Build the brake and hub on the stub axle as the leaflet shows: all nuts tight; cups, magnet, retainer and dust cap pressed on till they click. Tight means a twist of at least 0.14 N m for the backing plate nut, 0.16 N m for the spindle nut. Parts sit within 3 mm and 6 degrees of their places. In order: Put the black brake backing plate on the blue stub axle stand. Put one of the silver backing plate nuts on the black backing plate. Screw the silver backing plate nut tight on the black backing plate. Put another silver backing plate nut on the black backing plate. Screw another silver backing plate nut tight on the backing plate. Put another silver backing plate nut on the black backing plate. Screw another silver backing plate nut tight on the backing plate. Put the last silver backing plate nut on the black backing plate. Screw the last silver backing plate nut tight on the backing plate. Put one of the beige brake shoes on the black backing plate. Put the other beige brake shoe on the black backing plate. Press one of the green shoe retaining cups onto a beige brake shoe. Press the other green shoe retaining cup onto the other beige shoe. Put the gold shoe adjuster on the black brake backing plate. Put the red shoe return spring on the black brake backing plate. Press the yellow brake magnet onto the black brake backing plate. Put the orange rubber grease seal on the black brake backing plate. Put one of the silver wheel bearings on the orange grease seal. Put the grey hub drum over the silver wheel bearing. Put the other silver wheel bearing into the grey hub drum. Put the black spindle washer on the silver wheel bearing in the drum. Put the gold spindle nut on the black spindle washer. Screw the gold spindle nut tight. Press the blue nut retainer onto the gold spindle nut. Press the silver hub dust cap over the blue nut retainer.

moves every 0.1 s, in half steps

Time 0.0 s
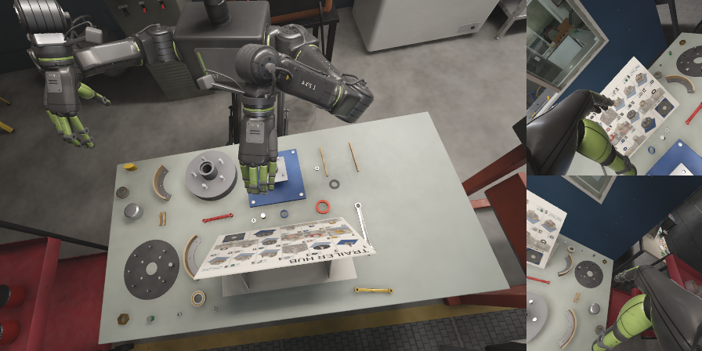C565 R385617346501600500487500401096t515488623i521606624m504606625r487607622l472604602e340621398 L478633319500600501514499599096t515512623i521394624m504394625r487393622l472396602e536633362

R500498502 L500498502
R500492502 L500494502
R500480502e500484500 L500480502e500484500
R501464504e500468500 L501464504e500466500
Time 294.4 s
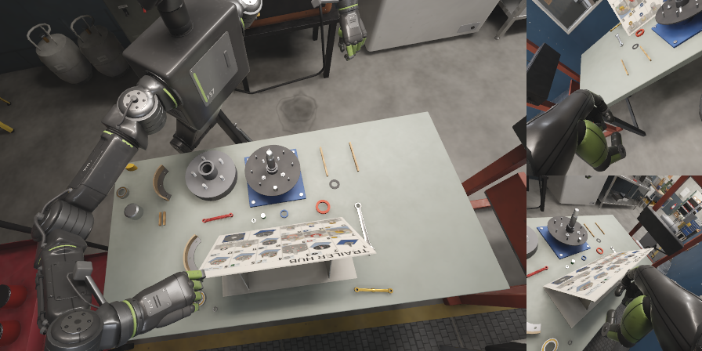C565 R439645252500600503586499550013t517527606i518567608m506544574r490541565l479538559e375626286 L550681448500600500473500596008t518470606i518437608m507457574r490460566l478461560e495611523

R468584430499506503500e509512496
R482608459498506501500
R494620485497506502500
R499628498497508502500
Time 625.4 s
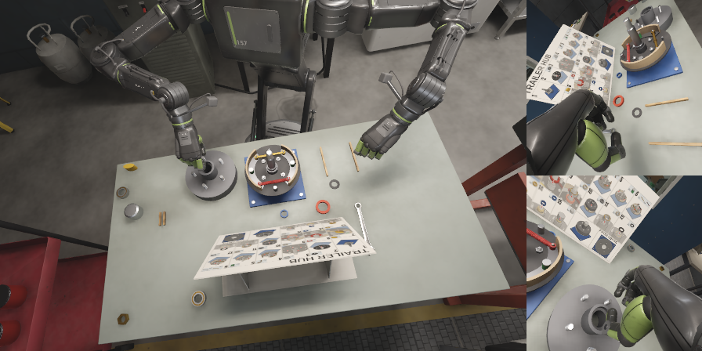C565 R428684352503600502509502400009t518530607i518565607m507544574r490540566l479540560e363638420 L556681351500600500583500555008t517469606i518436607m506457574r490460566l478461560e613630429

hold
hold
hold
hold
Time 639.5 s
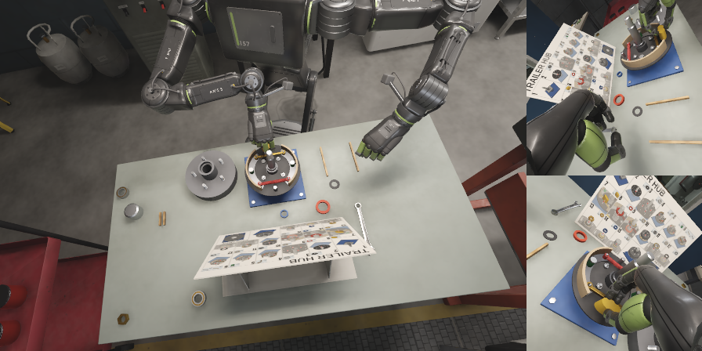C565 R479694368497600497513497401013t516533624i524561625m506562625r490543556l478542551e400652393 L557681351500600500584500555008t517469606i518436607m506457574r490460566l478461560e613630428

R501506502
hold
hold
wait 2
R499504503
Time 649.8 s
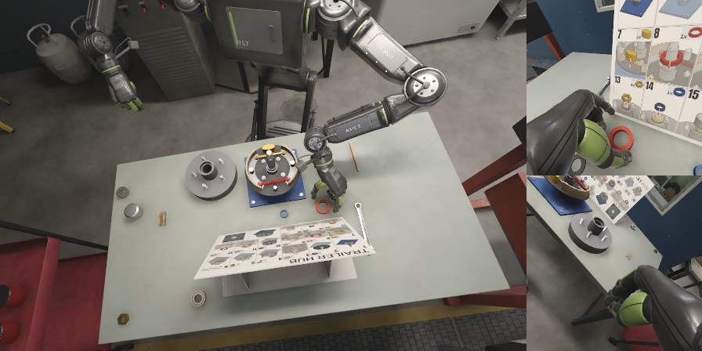C565 R365681408500600500540500408000t515546622i523549624m505547621r490543556l478542551e360615502 L524712321477591467421502561044t515494625i515413626m506456574r490460566l478461560e583639370

L500528506
L499528504
L501522502
L503516501
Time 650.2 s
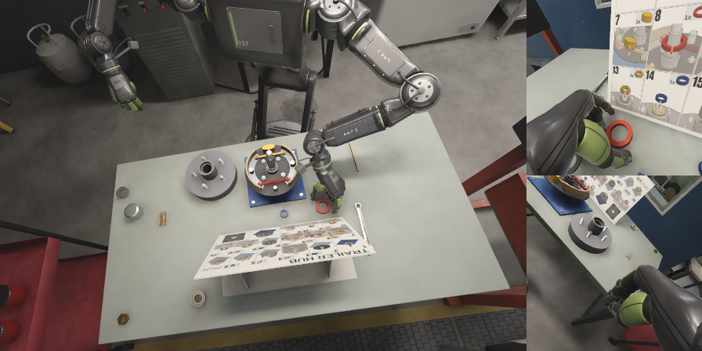C565 R365681408500600500540500408000t515546622i523549624m505547621r490543556l478542551e360615502 L524718322477591467421502561044t515494625i515413626m506456574r490460566l478461560e582642370

L501510502e497500497
L501508502e494498495
Re500506500 L503508501
hold
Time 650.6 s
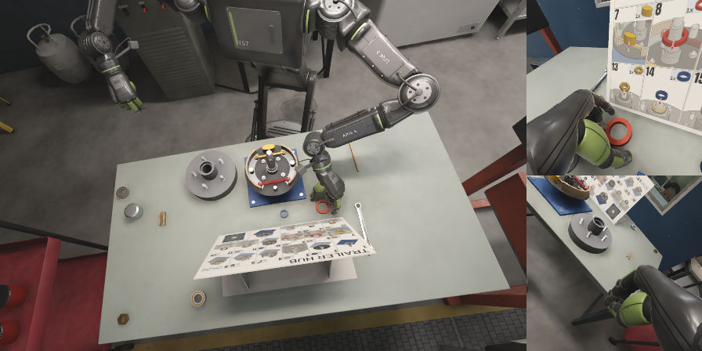C565 R365681408500600500540500408000t515546622i523549624m505547621r490543556l478542551e360616502 L524719322476591467421502561045t516494625i515413626m506456574r490460566l478461560e581643369

hold
Lt498500500
R502498499
Lt498496500i500504500
hold
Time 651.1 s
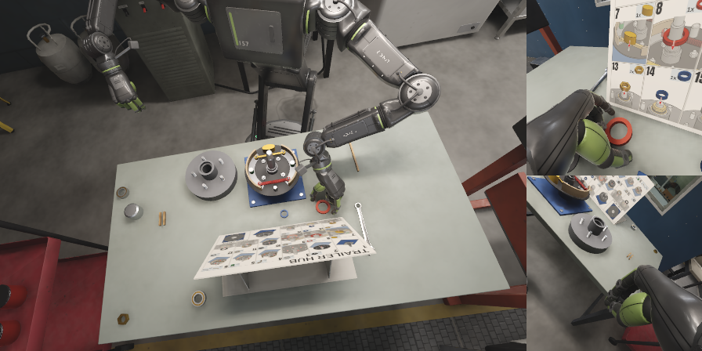C565 R365681408500600500540500408000t515546622i523549624m505547621r490543556l478542551e361616502 L524719322476591467421502561043t516493625i515415626m506456574r490460566l478461560e581643369

L504500499t499496500i500504500
Lt499496500i500504500
Lt499496500i500505500
Lt499496500
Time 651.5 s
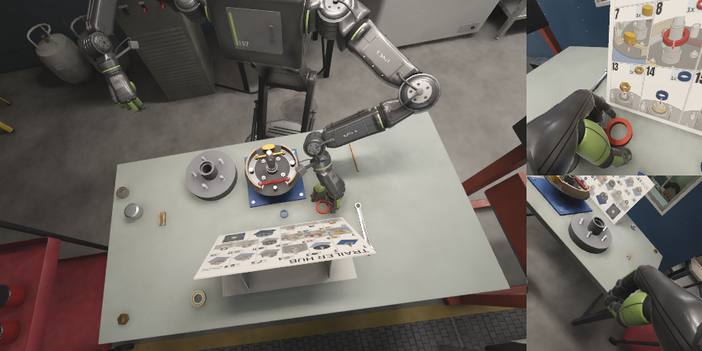C565 R365681408500600500540500408000t515546622i523549624m505547621r490543556l478542551e361616502 L524719322476591467421502561037t516491625i515421626m506456574r490460566l478461560e582643369

Lt499501500i500505500
Li500505500
Li500505500
L503500501i500506500
Li500506500
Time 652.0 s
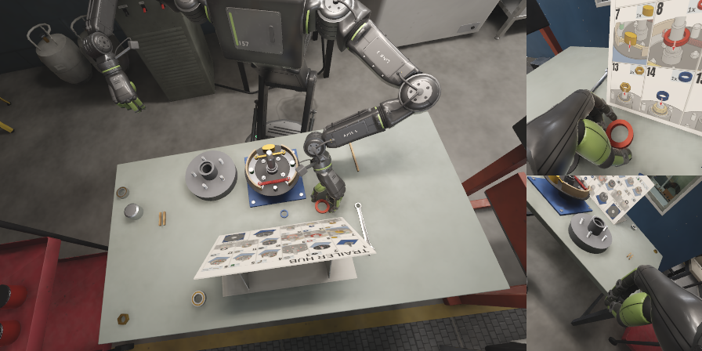C565 R365681408500600500540500408000t515546622i523549624m505547621r490543556l478542551e361616502 L524719322476591467421502561035t516492625i515427626m506456574r490460566l478461560e582643370

Li500506500
Li500506500
Li500504500
Lt499494500i500505499
Lt499488499i501509497m500500497r500500498l501500497
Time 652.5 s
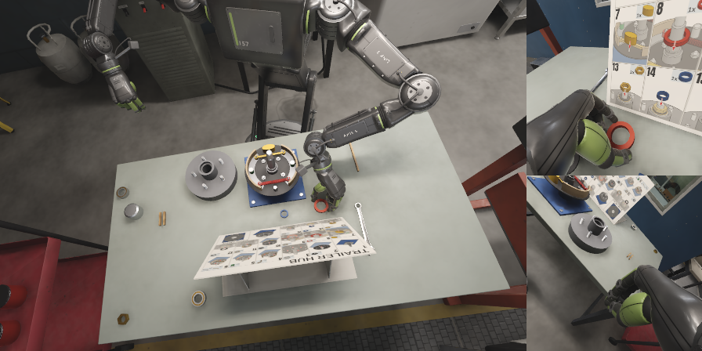C565 R365681408500600500540500408000t515546622i523549624m505547621r490543556l478542551e361616502 L524719322476591467421502561033t516492625i515432626m506456574r490460566l478461560e582643370

Lt499484499i501512496r500500497
Lm500500497
Lt500484499i502513497m500500497r500500497l501500497
Li502513497m500500497r500500497
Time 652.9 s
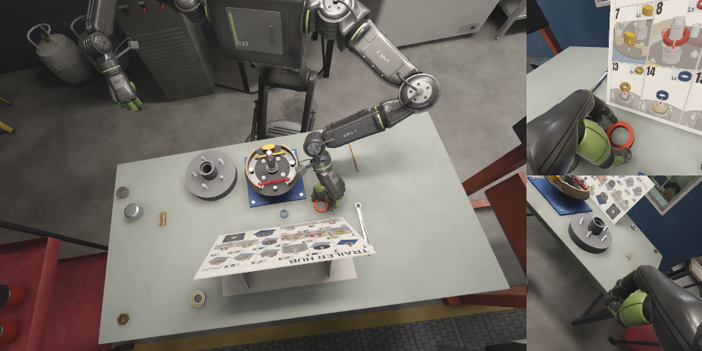C565 R365681408500600500540500408000t515546622i523549624m505547621r490543556l478542551e361616502 L524719322476591467421502561031t516491625i515433625m506456570r490460562l479461556e582643370

Lm500500497
Lm500500497r500500497l500500498
hold
Lm500500497r500499497l500499498
hold
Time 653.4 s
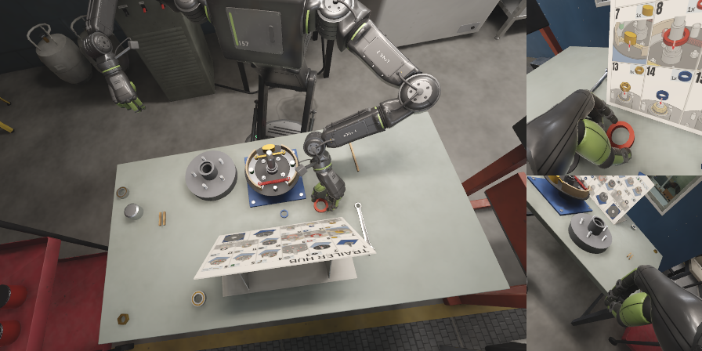C565 R365681408500600500540500408000t515546622i523549624m505547621r490543556l478542551e361616502 L524719322476591467421502561031t516490625i515433625m506456565r491459558l479460553e582643370

L503498501
L503494501m500499498r499499499l500499499
L502488499
L500482500
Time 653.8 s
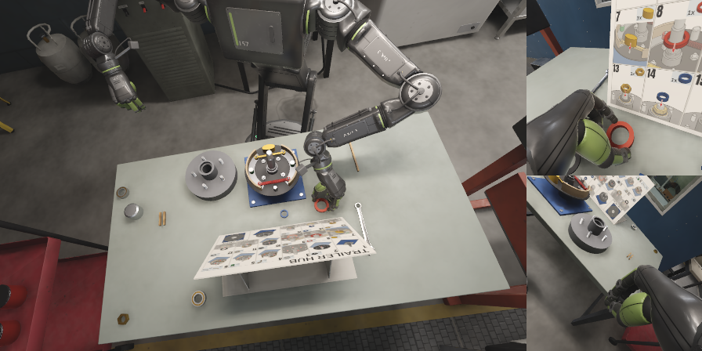C565 R365681408500600500540500408000t515546622i523549624m505547621r490543556l478542551e361616502 L525718322477591467421502561031t516490625i515433625m506455563r490458557l479459552e582642370

L501478502t500487499i501511497r500499499l500499499
L501474502t500491499i501508498
L501472502t501493500i501506499m500500501r500499500l500500501
L501470502t501491499i501508498m500500502r500500501
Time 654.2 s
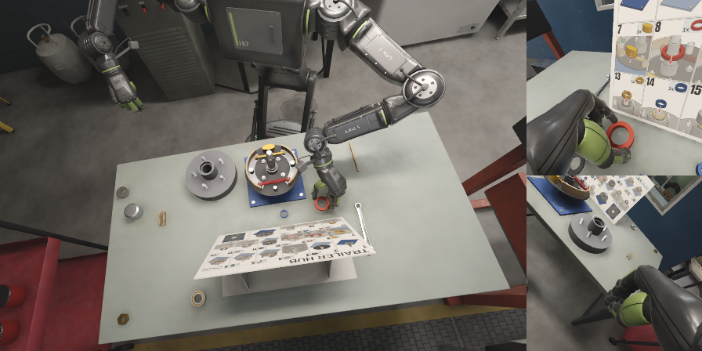C565 R365681408500600500540500408000t515546622i523549624m505547621r490543556l478542551e361616502 L524713322477591467421502561032t516490624i515432626m506455563r490458556l478458551e583641370

L503470501t501490499i501509498m500500501
L503480501t500488499i501511497e504486501
Lt501487499i502512497m500500499r500499499l500500499
Lt500492500i501508499
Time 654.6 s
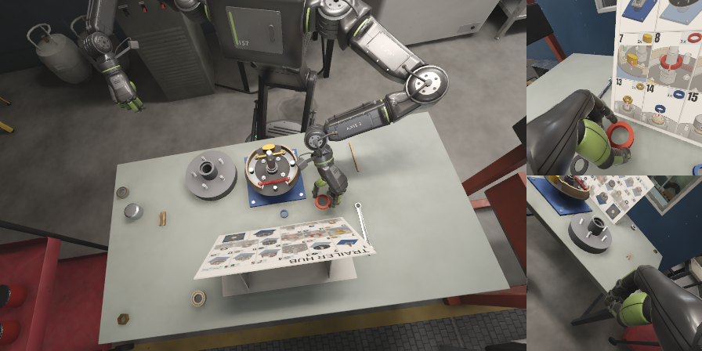C565 R365681408500600500540500408000t515546622i523549624m505547621r490543556l478542551e360616502 L524709322477591467421502561031t516490624i515432625m506455564r490457557l478459552e584638371

Lt500493500i501507499m500500501r499500500l501500500
L501494502r500501501l501500501
L494472506498504501500t501493500m500500502r500501502
L487448512498510501500
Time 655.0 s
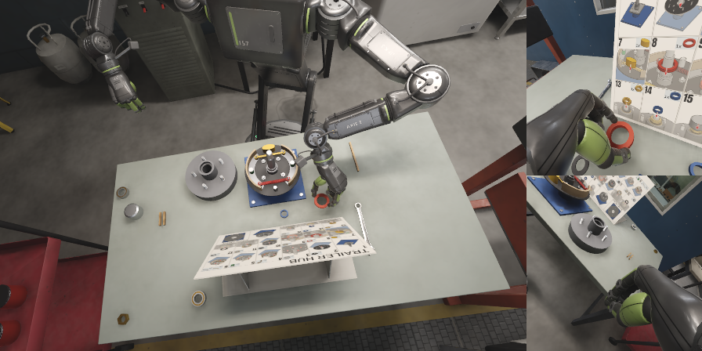C565 R365681408500600500540500408000t515546622i523549624m505547621r490543556l478542551e360616502 L523706323476591467422502563032t516490624i515432626m506455565r490458558l479459552e584638371

L481438519500530500500
L475440520500550500500
L471442521500560500500i501508498l500501501
L469444522500562500500e544466541
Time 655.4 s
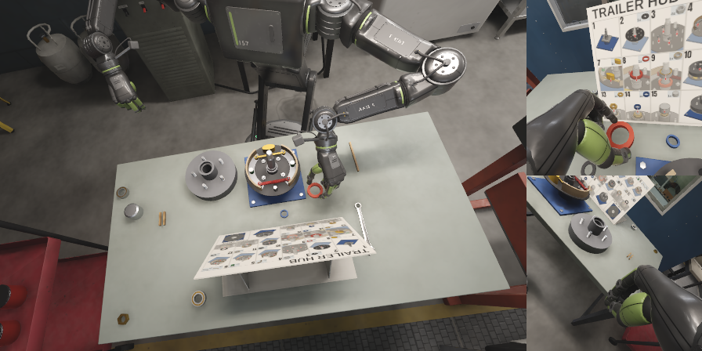C565 R365681408500600500540500408000t515546622i523549624m505547621r490543556l478542551e360616502 L517693327465591478450502587032t516490625i515432626m506455565r490458558l478459553e592632377

L467444523501562502500t500491499
L465446523501560502500t500490499i501509498m500500499r500499499l500499499
L463446524499560503500t501488499i502511497r500499498
L461448524501562502500t501488499i502512497m500500498l500499498
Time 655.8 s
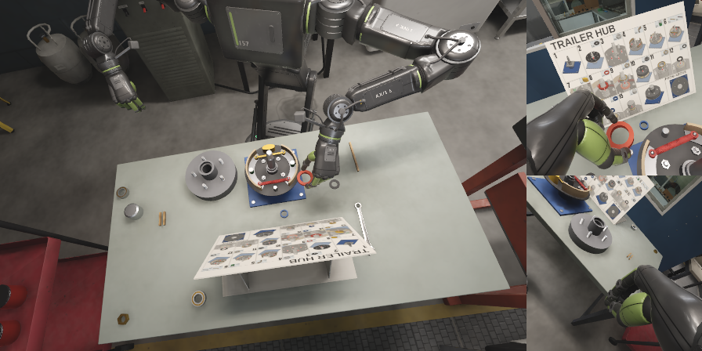C565 R365681408500600500540500408000t515546622i523549624m505547621r490543556l478542551e360616502 L508682333458591495494502600031t516490624i515432625m506455564r490457557l478459552e598627385

L460450525500562500500t501486499i502513497
L458454526500562500500t501485499i502514497
L454458529501562502500
L453458529503562501500
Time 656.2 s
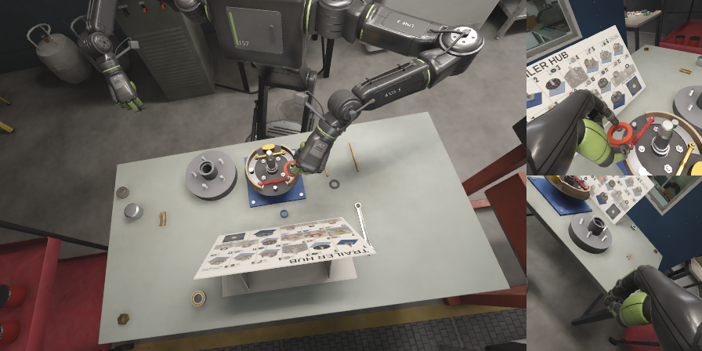C565 R365681408500600500540500408000t515546622i523549624m505547621r490543556l478542551e360616502 L498672339459590515539502592016t517480624i517442624m506456563r490457556l478458551e599624385

L451462530502562499500t499487499i501512497r500499499e476478470
L449466532500562500500t499492499i500507499m500499500e468476464
L450472534501558502500t499500501i499495503m500501511r500503510l501503509e460484460
L452478534503550501500t499499501i499495503
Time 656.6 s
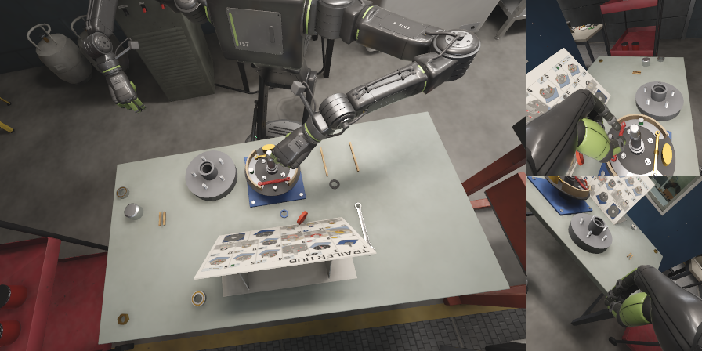C565 R365681408500600500540500408000t515546622i523549624m505547621r490543556l478542551e361616502 L488665346469590531574502568007t516473624i516445624m507457569r490459561l479461556e592620378

L459494529503530501500t499498501i499498502
L468508525500510500500t500495501i500503501
L484510515t500494500i500504500
Lt500494500i501504500
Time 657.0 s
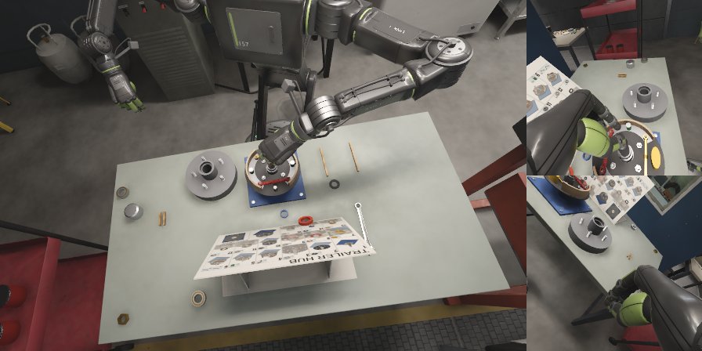C565 R365681408500600500540500408000t515546622i523549624m505547621r490543556l478542551e361616502 L481666349472590534579502561001t515468625i516447626m506457574r490460566l479461560e587620372

Lt500494500
L503498501t500495500i500502500
L504498499t500495500
L514500485497502499500t500495500
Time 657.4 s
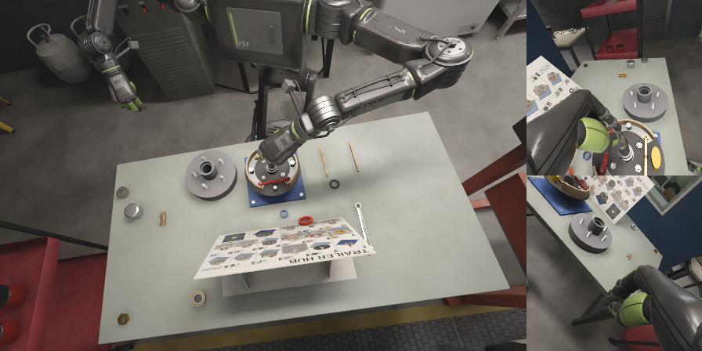C565 R365681408500600500540500408000t515546622i523549624m505547621r490543556l478542551e361616502 L482666349472590534579502561000t515462625i517449626m506457574r490460566l479461560e587620372

L525506467492504496500t500503500i499495500
L532526455479512488500t500516500i499481500
L535548450464520478500t500528500i499470500
L537558449456524474500t500528500i499470500
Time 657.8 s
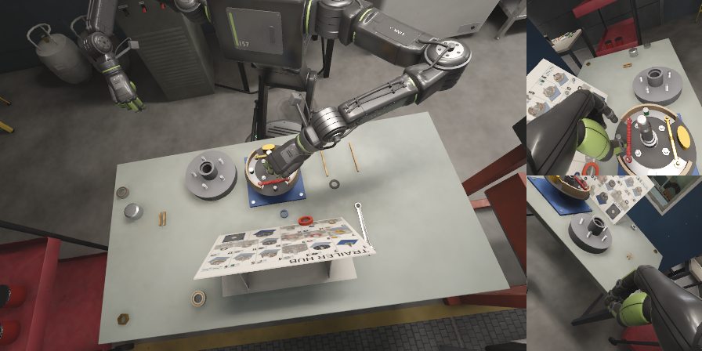C565 R365681408500600500540500408000t515546622i523549624m505547621r490543556l478542551e361616502 L489674338486597518586502551025t515481625i515425626m506456574r490460566l479461560e586621372

L537560449454524474500
L537562451453524477500e497506497
L537562451450526480500t500503499
L537562451449526482500
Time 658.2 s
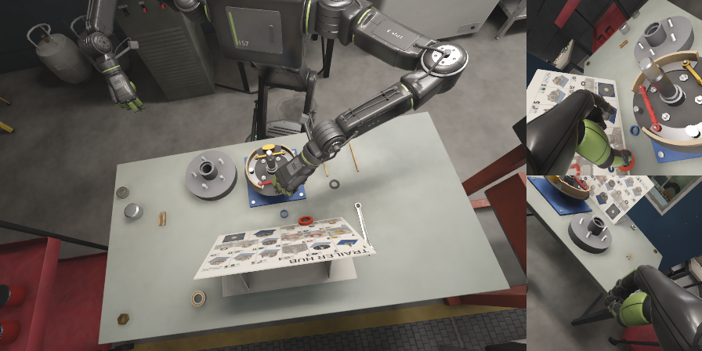C565 R365681408500600500540500408000t515546622i523549624m505547621r490543556l478542551e360616502 L498688326504599484594502533044t515494625i515413626m506456574r490460566l479461560e586623371

L538566455449524484500
L537564457452522488500
L532560463458518492500
L525554473474512496500
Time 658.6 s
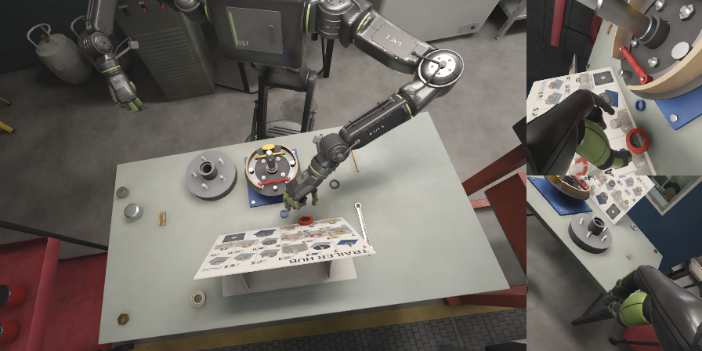C565 R365681408500600500540500408000t515546622i523549624m505547621r490543556l478542551e360616502 L505702316507588453598502517045t515494624i515413626m506456574r490460566l479461560e588630373

L516546483
L508526491
hold
L501498502
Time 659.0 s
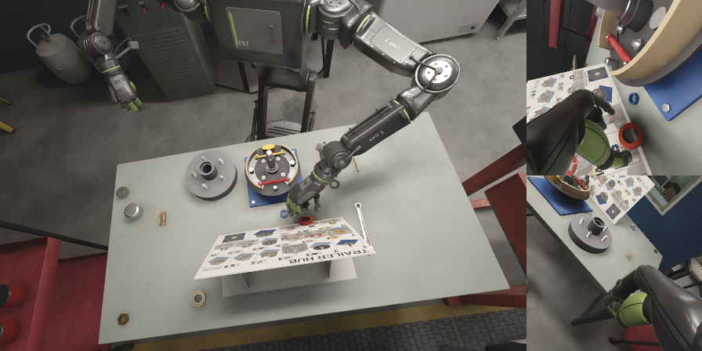C565 R365681408500600500540500408000t515546622i523549624m505547621r490543556l478542551e360616502 L506707314507587451599502516045t515494624i515413626m506456574r490460566l479461560e588633373

hold
L502500499
L502510493504498501500
L503520489507498502500
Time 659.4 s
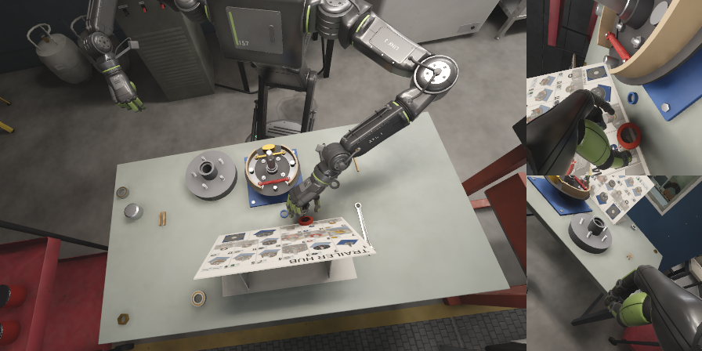C565 R365681408500600500540500408000t515546622i523549624m505547621r490543556l478542551e360616502 L506708313507588453598502517045t515494624i515413626m506456574r490460566l479461560e587633372

L504524484509498501500
L505526484509498501500e480492483
L504526484509498501500
L504526486507498502500
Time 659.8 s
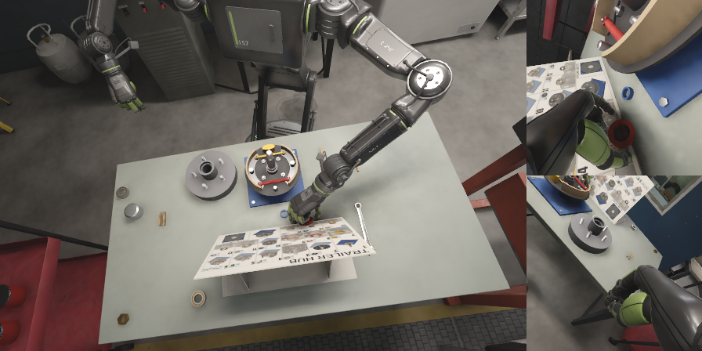C565 R365681408500600500540500408000t515546622i523549624m505547621r490543556l478542551e360615502 L507715310507591459598501519045t515494624i515413626m506456574r490460566l479461560e583632369

L502514493504498501500
L502504499
hold
L503498501
Lt500494500i500503499
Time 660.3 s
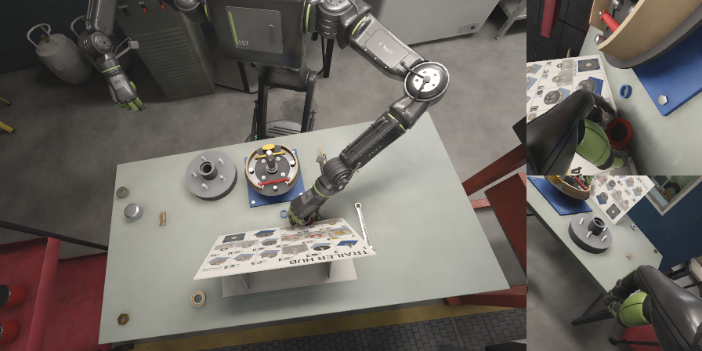C565 R365681408500600500540500408000t515546622i523549624m505547621r490543556l478542551e360615502 L507716309507591460598501520045t515494624i515413626m506456574r490460566l479461560e581632368

L504498501
L506500500i500504500
Lt500496500i500506500
Lt500496500
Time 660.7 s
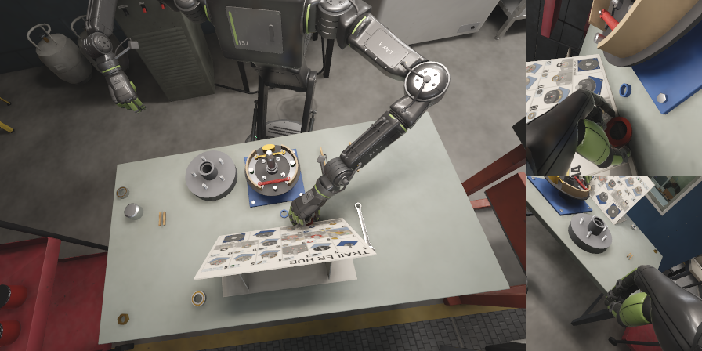C565 R365681408500600500540500408000t515546622i523549624m505547621r490543556l478542551e360615502 L508716309507591460598501520036t515488624i515417625m506456574r490460566l479461560e581632368

L503498501i500505500
Lt500497500i500505500
Lt500497500i500505500
Lt500496500i500504500
